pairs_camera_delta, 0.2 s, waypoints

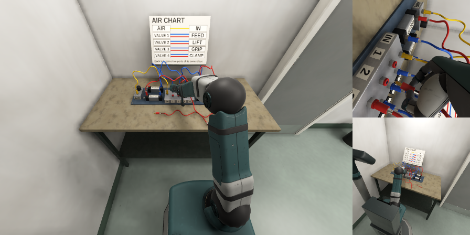R 20 -206 864, 38 -18 91, -89 -35 31, 0, tips 17 36 105, 18 57 108, 6 45 62. Base. Head 0 49. Camera 1473, 0 -66 -75

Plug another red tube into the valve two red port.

position x=+3 y=-3 z=+8 rotation rx=+0.2 ry=+0.1 rz=+0.1 grip=-1 thumb thumb_x=+3 thumb_y=+18 thumb_z=-10 index index_x=+4 index_y=-18 index_z=-12 middle middle_x=+0 middle_y=+0 middle_z=+0 | base forward=+0 left=+0 turn_left=+0.0 | head pan=-0.1 tilt=+0.0
